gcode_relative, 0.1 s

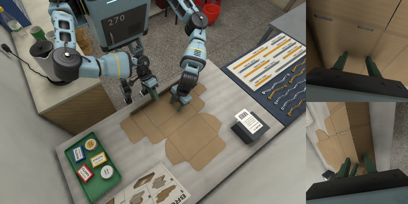R 493 -58 74, 52 5 -85, -85 -8 -53, 40. L 578 29 17, 3 -26 -97, 99 11 0, 55. Base. Camera 863 -266 816, -41 22 -88, 51 86 -3

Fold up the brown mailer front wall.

T1 G91 G1 X8.7 Y0.8 Z-6.2 A0.2 B1.1 C-0.1 S39.9
T2 G91 G1 X0.0 Y0.0 Z0.0 A0.0 B0.0 C0.0 S55.0
